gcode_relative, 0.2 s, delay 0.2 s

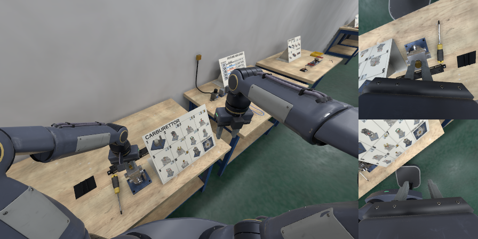R 384 -205 367, 0 0 -100, 6 -100 0, 50. L 378 198 183, 0 0 -100, -15 99 0, 17. Base. Camera 54 -5 771, 72 -4 -69, -6 -100 0

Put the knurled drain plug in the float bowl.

T2 G91 G1 X0.0 Y0.0 Z0.0 A0.0 B0.0 C-0.1 S26.7
